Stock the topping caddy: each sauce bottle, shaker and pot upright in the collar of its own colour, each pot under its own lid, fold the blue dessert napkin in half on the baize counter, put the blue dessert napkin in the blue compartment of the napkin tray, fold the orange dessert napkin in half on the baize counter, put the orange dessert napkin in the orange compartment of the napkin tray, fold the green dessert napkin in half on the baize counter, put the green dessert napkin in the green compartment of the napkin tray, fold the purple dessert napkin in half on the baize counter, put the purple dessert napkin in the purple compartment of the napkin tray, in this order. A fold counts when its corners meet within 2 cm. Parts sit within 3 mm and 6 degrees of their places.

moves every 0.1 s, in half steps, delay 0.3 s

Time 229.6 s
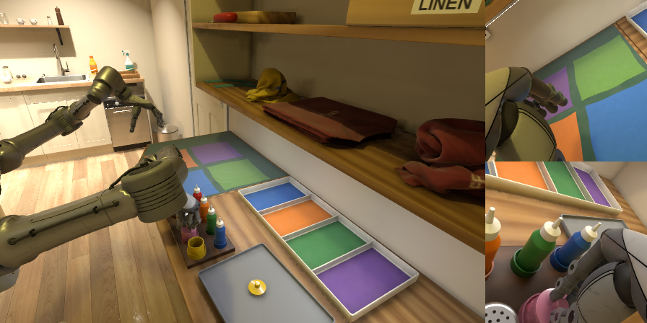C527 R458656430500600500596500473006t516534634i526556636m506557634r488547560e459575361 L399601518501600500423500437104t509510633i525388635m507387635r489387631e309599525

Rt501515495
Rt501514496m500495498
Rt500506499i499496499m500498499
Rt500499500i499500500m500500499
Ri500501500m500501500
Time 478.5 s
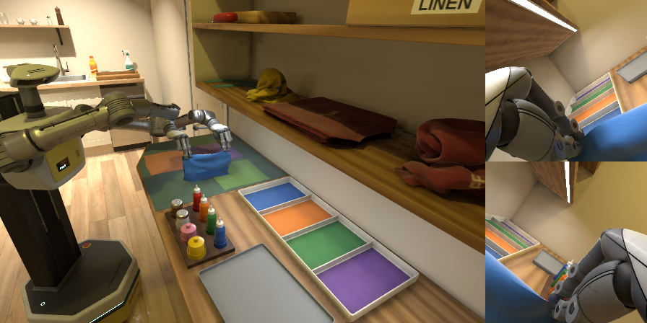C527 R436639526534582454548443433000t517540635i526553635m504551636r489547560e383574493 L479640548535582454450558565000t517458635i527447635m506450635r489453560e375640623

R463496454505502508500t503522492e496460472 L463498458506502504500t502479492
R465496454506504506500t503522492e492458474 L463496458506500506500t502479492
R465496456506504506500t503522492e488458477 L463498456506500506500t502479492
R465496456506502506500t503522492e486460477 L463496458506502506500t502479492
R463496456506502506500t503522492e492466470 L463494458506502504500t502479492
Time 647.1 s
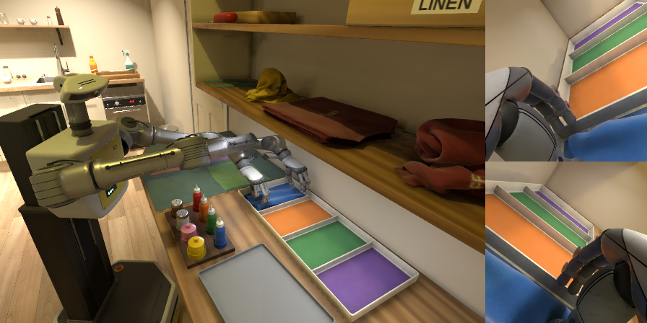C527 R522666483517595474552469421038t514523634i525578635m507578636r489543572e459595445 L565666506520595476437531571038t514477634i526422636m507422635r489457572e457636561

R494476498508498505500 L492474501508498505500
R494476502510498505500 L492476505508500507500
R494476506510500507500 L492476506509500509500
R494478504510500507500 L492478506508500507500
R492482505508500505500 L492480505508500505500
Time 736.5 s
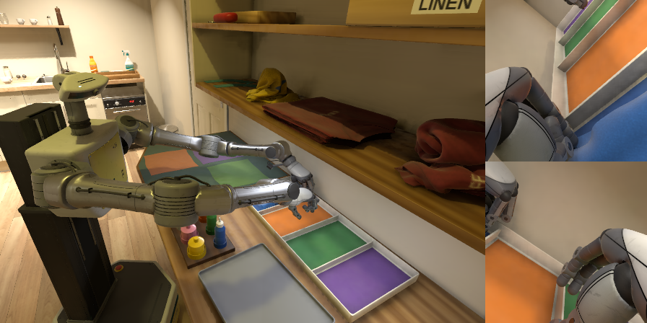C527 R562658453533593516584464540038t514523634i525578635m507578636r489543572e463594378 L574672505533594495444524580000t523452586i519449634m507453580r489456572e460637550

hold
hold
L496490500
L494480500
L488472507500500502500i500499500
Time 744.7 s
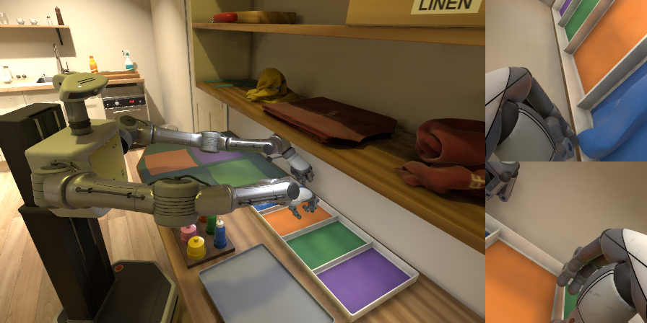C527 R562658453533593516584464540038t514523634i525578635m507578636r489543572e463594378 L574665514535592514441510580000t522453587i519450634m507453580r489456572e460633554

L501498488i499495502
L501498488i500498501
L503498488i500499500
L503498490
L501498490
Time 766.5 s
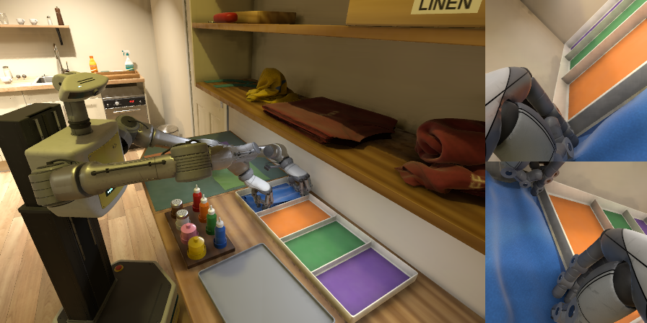C527 R523671480502600499597498477006t517539634i525561635m507562635r489543571e466586412 L570673501533592479446536576000t522452587i519450634m507453580r489456572e458643551

R494500496
R494498496
R494500496 Li499495501
R494500496t500499501
R494500494
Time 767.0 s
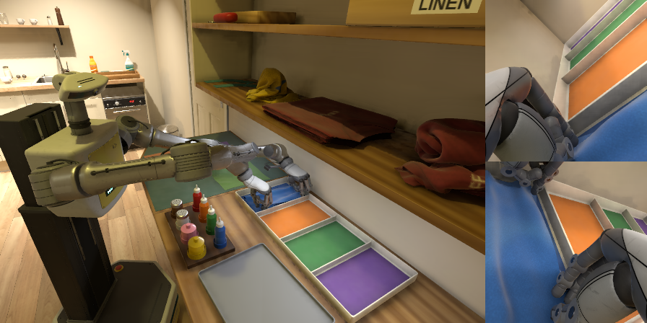C527 R522671480502600499597498477006t517539634i526562635m507562635r489543571e466586412 L570673501533592479446536576000t523452587i519450634m507453580r489456572e457643551

Li499494501
R496500496
Li499494502
R498498498t499497500 Li499493502
Li499495501
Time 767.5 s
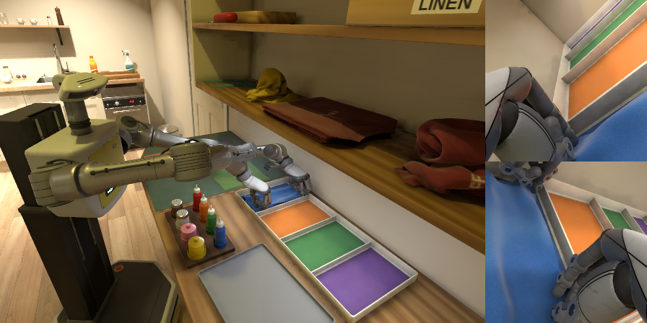C527 R521671479502600499597498477005t517540635i526562635m507562635r489543571e466585411 L570673501533592479446536576000t523452587i519449634m507453580r489456572e457643551

Rt499497500
hold
L496500498
Li499496501
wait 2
L498500498i499497501
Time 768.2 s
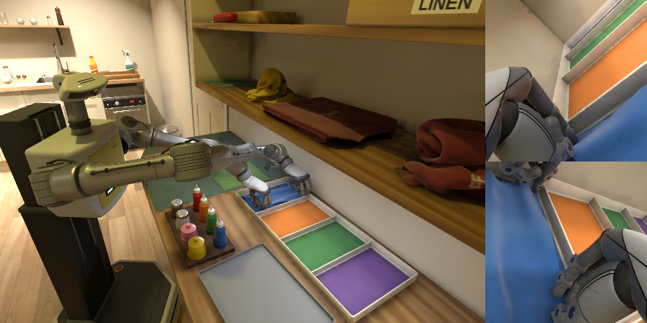C527 R521671479502600499597498477007t516538635i526561635m507562635r489543571e466585411 L570673501533592479446536576000t523452587i518447635m507453580r489456572e457643552

L498498498
Rt500500499 L498494496i500499500
Rt500501500 L498490498
L498486496i500502500
L498484496i500503499
L498480496
L498480496
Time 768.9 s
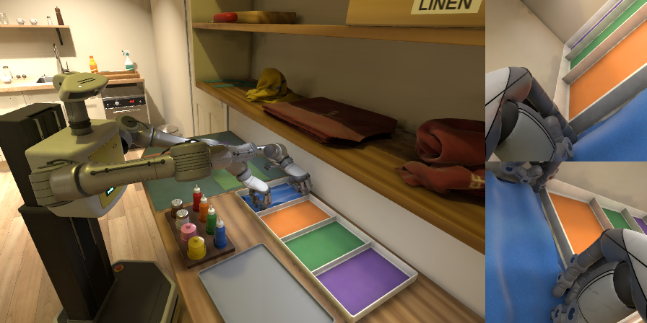C527 R521671479502600499597498477007t517538634i526561635m507562635r489543571e466585411 L571672501532592479446536576000t523452587i518446635m507453580r489456572e458642552

Rt500501500 L498484496
hold
hold
hold
R498492496 L496488498
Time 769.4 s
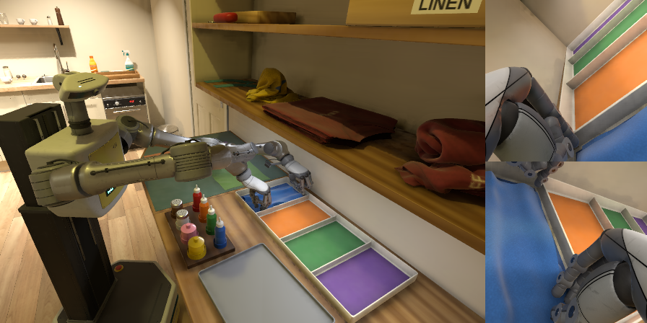C527 R521671479502600499597498477006t517539635i526561635m507562635r489543571e466585411 L571668501532592479446536576000t522452587i519451634m507453580r489456572e458641552

R498482496500502500500 L496478500502500502500
R494474498500506500500 L493472508504498504500
R488470503500510498500 L485474521506498508500
R480470507500516496500 L480476531509498513500
R475472510500522496500 L476478538511498515500
R473474510498524496500 L476478540513498517500
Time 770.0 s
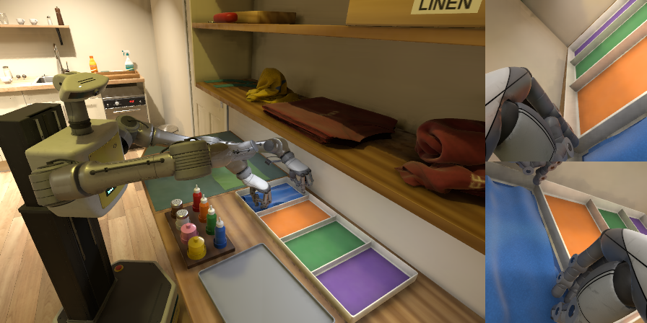C527 R520668479502600499597498474006t517540635i526561635m507562635r489543571e465582411 L570664502531593481445534576000t522452587i519451634m507453580r489456572e458639554

R473474510498524496500 L476478538513498517500
R476476508498522498500 L478478533511498515500
R480480505498518498500 L482484529509498513500
R484486503498514498500 L487486521509500509500
R488490503500510498500 L491490513506500506500
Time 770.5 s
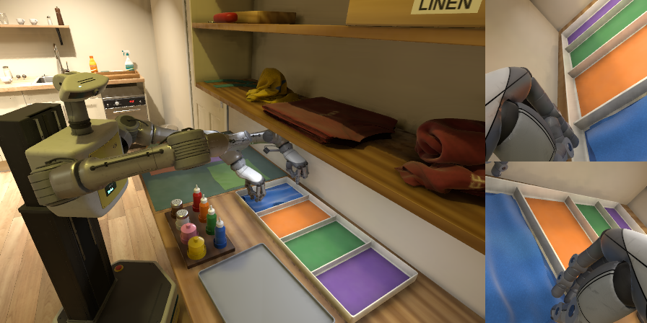C527 R514661481505600497589494456006t517540635i526561635m507562635r489543571e464578418 L564659513518598491440518578000t522452587i519451634m507453580r489456572e459632559

hold
R496496498
L496498498
R498498498
hold
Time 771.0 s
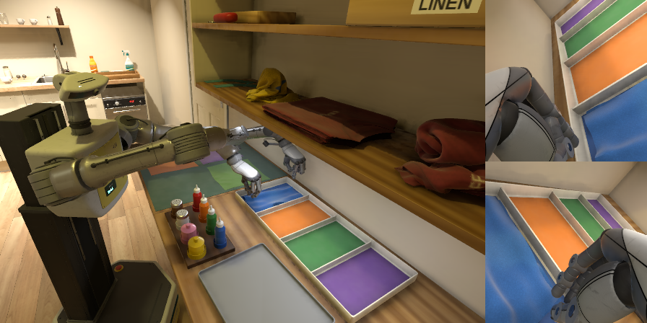C527 R512658482506600496585493448006t517540635i526561635m507562635r489543571e463577421 L562657517512599496439511578000t522452587i519451634m507453580r489456572e459629559

hold
Lt499500508i499489503m500500504
Lt496507531i499471506m499495523
Lt491532546i501452504m499472546
Lt488550537i504449499m500446547
Lt491549516i505469497m501442529
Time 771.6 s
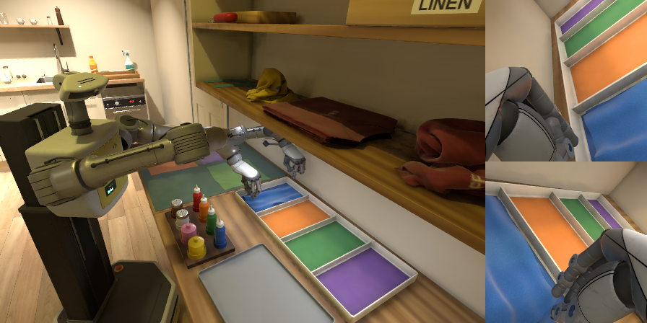C527 R512658483506600496585493448006t517540635i526561635m507562635r489543571e463577421 L562657517512599496439511578000t521453598i518441637m506453588r489456572e459629560

Lt495528501i505483496m501467510
Lt498512498i504490497m501483500
hold
hold
Lm500498500 B497503500
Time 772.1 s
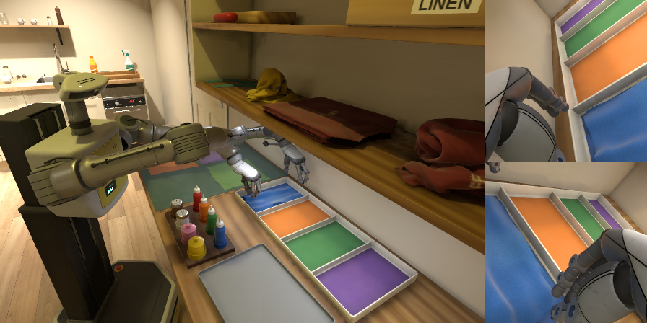C527 R512658482506600496585493448006t517540635i526561635m507562635r489543571e463577421 L562657517512599496439511578098t509508634i524394637m506393636r489456572e459629560

B491508500
B484514500
B477520500
B471526499
B465532499
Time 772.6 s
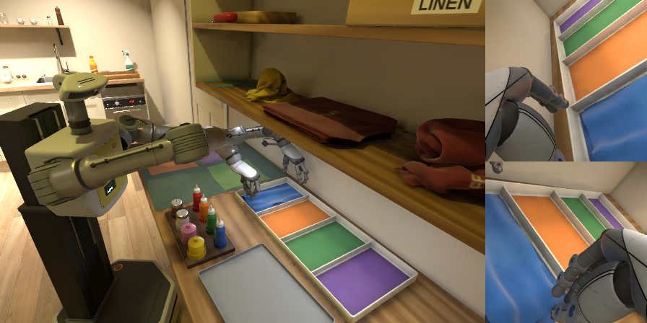C527 R509659485506600497585493448006t517540635i526561635m507562635r489543571e459576424 L559658520512599496439510578104t509510633i525392636m507387635r489456572e456629563

B461536500
B456540500
B452543499
B449546499
B448547500
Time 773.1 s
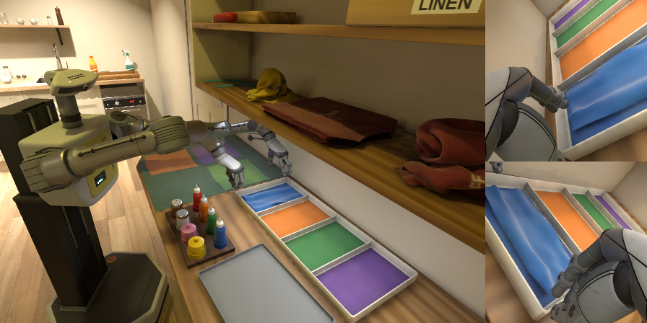C527 R490658502506600496585493448006t517540635i526561635m507562635r489543571e441576441 L540658537512599496439510578104t509510633i525392636m507387635r489456572e437629580

B446548500
B446549499
B446549499
B448547499
B450544500
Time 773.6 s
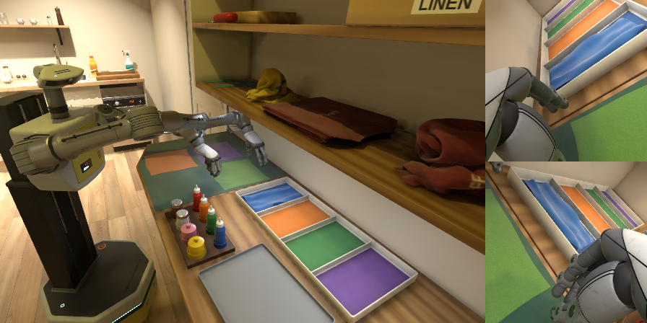C527 R463658527506600496585493447006t517540635i526561635m507562635r489543571e414577466 L513658562512599496439511578104t509510633i525392636m507387635r489456572e411629605

B453542500
B457539500
B462535499
B467530499
B473524500
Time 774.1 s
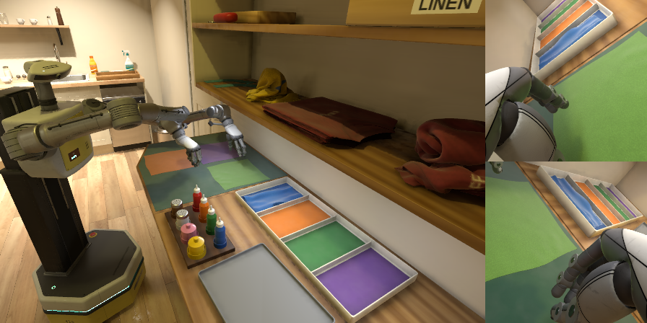C527 R438658550506600496585493447006t517540635i526561635m507562635r489543571e389577489 L488657585512599496439511579104t509510633i525392636m507387635r489456572e386629627

B479518500
B486513500
B493507500
hold
hold
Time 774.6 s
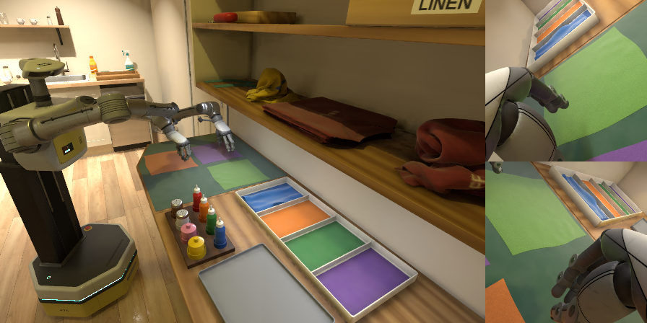C527 R425658562506600496584493447006t517540635i526561635m507562635r489543571e376577500 L475657596512599496439511579104t509510633i525392636m507387635r489456572e373629639

hold
hold
hold
hold
hold
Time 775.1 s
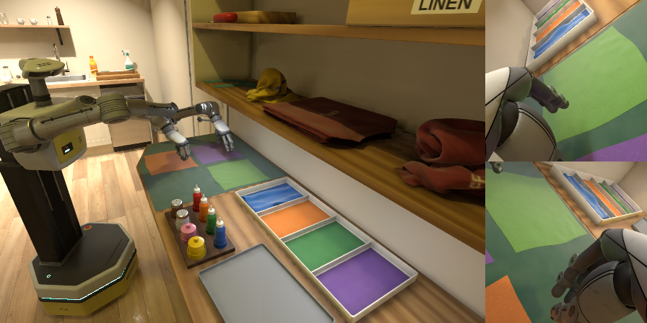C527 R425658562506600496584493447006t517540635i526561635m507562635r489543571e375577501 L475657597512599496439511579104t509510633i525392636m507387635r489456572e372629640

hold
hold
hold
R488498501500502500500t500498500i499502500m500502500 L486498499t501496501i501497499m500502500
R476498504500506500500t499495500i499505500m500505500 L472498502500500502500t501493501i501501499m500506500
R462498508500508500500t499492500i500508500m500508500 L458498503t502490500i500504499m500509500
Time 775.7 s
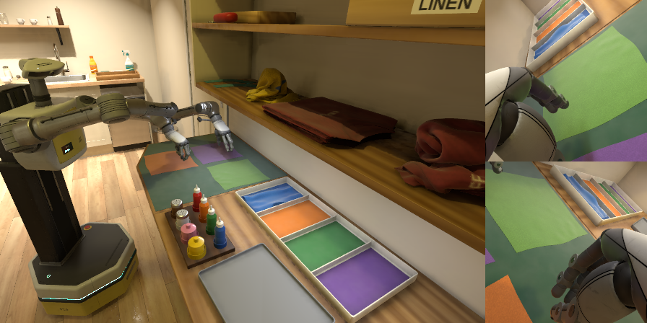C527 R425658563506600496585493447006t517540635i526561635m507562635r489543571e375577501 L475657597512599496439511579104t509510633i525392636m507387635r489456572e372629640

R453496511500510500500t498490500i500510500m500510500 L448496501500500504500t502490500i500506499m500510500
R445498514500512500500t498489500i500511500m500511500 L440500500t502490500m500511500
R441498514500514502500i500508500 L436500498498500504500t502490500i500505499m500511500
R441500514500514502500 L434500500498500506500t502490500i500507500m500511500
R441498514500514502500 L432498500t502489500i500510500m500511500
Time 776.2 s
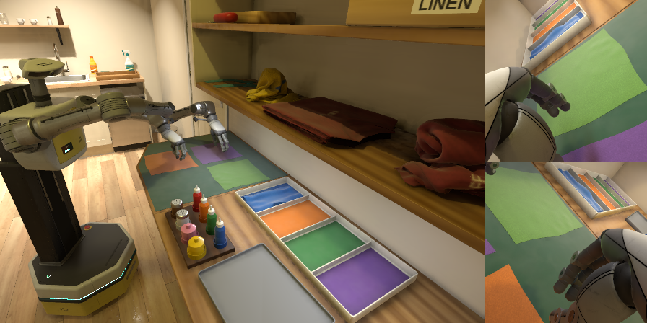C527 R416658565506600496581493442024t515530635i525571635m507571635r489543571e374575505 L466657598510599496439509578083t511498634i525399636m507398635r489456572e367634649

R441498512500514502500 L434498502498500506500t502490500i500511500m500511500
R443498512500514502500 L434498504498500506500t502490500i500511500m500511500
R443498512500514502500 L436498500500500506500t501492500i500511500m500505500
R443498512500514502500 L436502498500500506500t500498500i500505500m500505500
R442502510500514502500 L438504498500500506500t500498500i500505500m500503500
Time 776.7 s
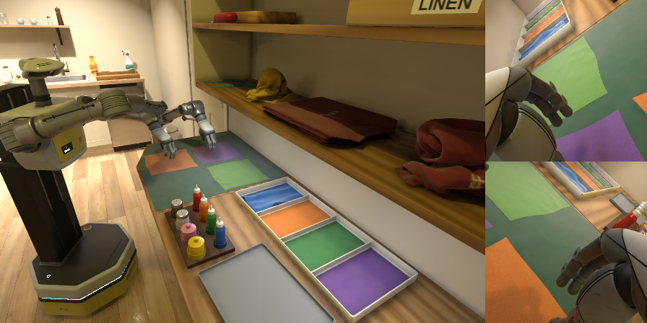C527 R401658568505600496573494432036t514525635i526577635m507577635r489543571e373575510 L449658598507600495438508578052t513482634i525412636m507416635r489456572e358640660

R442508510500514502500 L440506496500500506500t499500500i500502500m500502500
R444516508502514504500e495504522 L441512492502500506500t500493499i500505499m500503499r500500498
R446522503504512504500e493498520 L443520490504500506500t500499500i500502500m500501500r500501500
R452528499506512504500e497506514 L447528487504502506500t500496500i500503500m500503500r500500499
R458532499506512506500 L453532487504502506500t500502500i500500501m500499500r500500501
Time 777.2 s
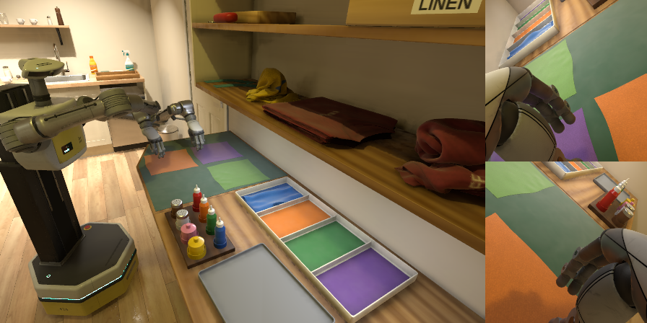C527 R386659572503600496564495423036t514525635i526577635m507577635r489543571e371576517 L432659598503600496437505578039t514477634i525421636m507422635r489456572e350643667

R474534500 L471534490m500499500
R488536501 L486536495t500502500i500499500
R496530500 L494530498
R498520498 L496522498
hold
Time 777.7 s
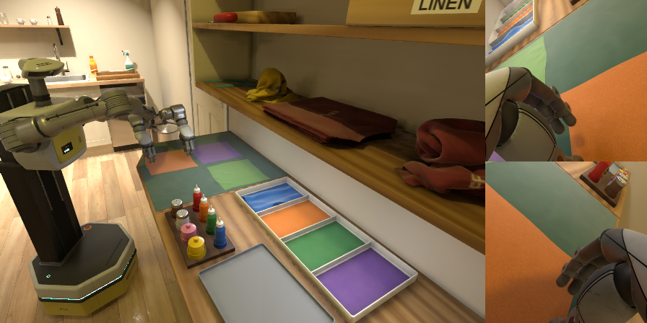C527 R376668572500600500557500418036t514525635i526577635m507577635r489543571e372580520 L422668596500600499438501578036t514475634i525423636m507423635r489457571e345648669

hold
R498498498 L498498498
hold
hold
hold
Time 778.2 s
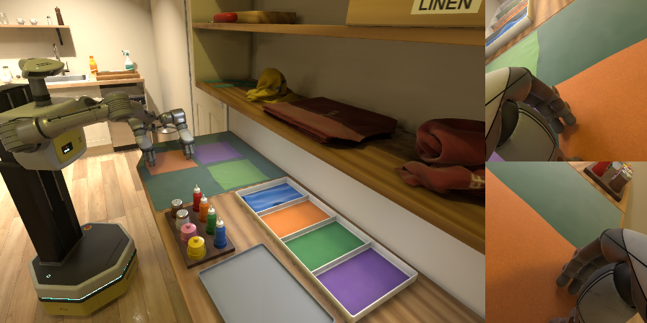C527 R376672572500600500557500418036t514525635i526577635m507577635r489543571e372581520 L421672596500600499438500578036t514476634i525423636m507423635r489457571e344650669

hold
L500498498
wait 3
R498500498 L498498498
R498502498 L498502498
R498504498 L498504498
R498504498 L498506498
R498504498 L498506498
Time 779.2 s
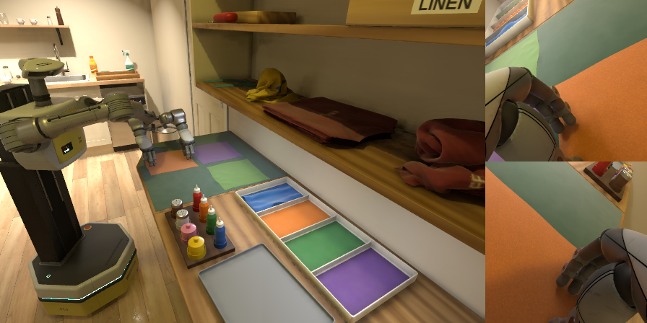C527 R376672572500600500557500418036t514525635i526577635m507577635r489543571e372582520 L421672596500600499438500578036t514476634i525423636m507423635r489457571e344650669

R498504498 L498506498
R498506498 L498508498
hold
Rt500499499
L498506500i501499500
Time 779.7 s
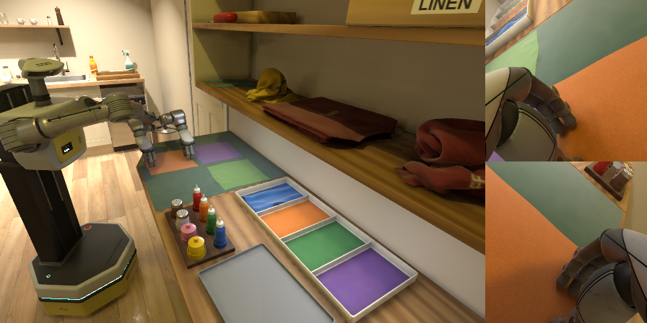C527 R376673572500600500557500418036t514525635i526577635m507577635r489543571e372582520 L422673595500600499438501578036t514476634i525423635m507423635r489457571e344651669

hold
Lm500499501
Rt500503500i500499500m500499500 Lt500500501
Rt500507499i500497499m500497499r500500498
Rt501512498i499495499m500495499r500500497
Rt501515497i499493499m500493498r500500497 Lt500497500i500503500m500503500
Rt501514497i499493499m500494499r500500497 Lt501494500i500506500m500507500
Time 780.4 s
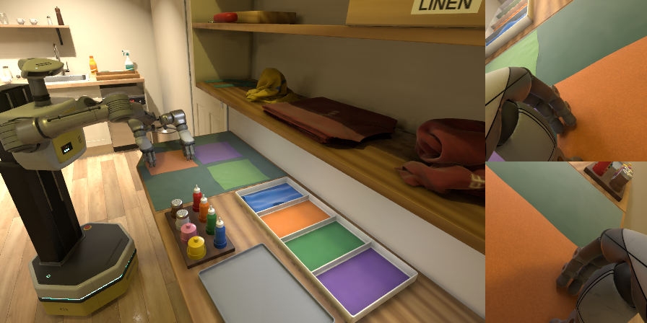C527 R376673572500600499557499418036t514525634i526577635m507577635r489543571e372582521 L422673596500600499438501578036t514475634i526423635m507423635r489457571e344651669

Rt500509498i499492499m500495499r500500497 Li500509500
Rt499506499i499492499m500496500r500500497 Lt501493500i499505500
R500498498500500500500t498490503i501505501m500502502r500500505 L500498498t501493499i499505500m500505500
R500498498t498492504m500500503 Lt501492499
Rt498494502i501502501m500501501r500500505 Lt500496499i500502500m500501500
